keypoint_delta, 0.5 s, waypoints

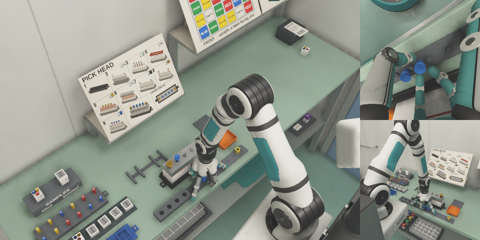R 97 1384 813, 0 100 0, -73 0 69, 33, tips 0 -25 146, 107 -35 135, 14 19 146, -15 20 146, -103 -33 138. Camera 1409, 0 78 63, 100 0 0

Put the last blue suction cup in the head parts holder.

R466390510498500499500500502t500501500i503499497m500500500r500500500l490496491
